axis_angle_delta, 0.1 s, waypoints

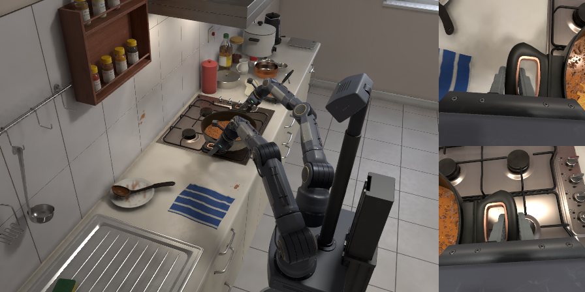R 568 -718 123, 66 0 -75, 0 -100 -1, 22. L 567 -266 123, 58 1 -82, 1 -100 -1, 22. Camera 4 1190 1296, 27 -76 -59, -93 -36 3

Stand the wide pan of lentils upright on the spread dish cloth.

right position: -1.0 8.2 1.8; rotation: -0.59 -0.80 0.09 0.8; gripper: 0.0
left position: -1.0 8.3 1.7; rotation: -0.26 -0.56 -0.78 1.0; gripper: 0.0
